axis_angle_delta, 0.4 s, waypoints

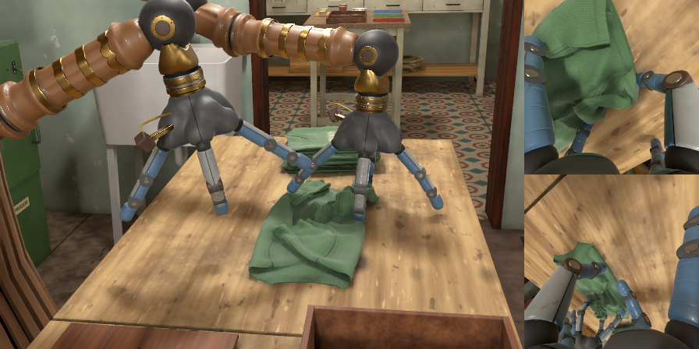R 492 -233 114, 20 5 -98, -20 98 1, 33, tips 0 -27 179, 146 0 157, 0 26 179, -146 0 158. L 744 -23 20, -6 0 -100, 20 98 -1, 107, tips 0 65 179, 138 0 164, 0 -61 179, -138 0 164. Camera 611 -1205 500, -5 94 -34, 100 4 -3

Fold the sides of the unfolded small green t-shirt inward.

right position: 0.1 0.0 0.0; gripper: 3.3; thumb: 0.0 0.0 0.0; index: -0.1 0.0 0.1; ring: 0.1 0.0 0.0
left position: -0.1 0.2 -0.4; rotation: 0.98 0.18 0.02 0.7; gripper: 7.8; thumb: 0.0 -1.6 -0.2; index: -1.3 0.0 0.8; middle: -0.1 1.3 -0.3; ring: 1.3 0.0 0.8
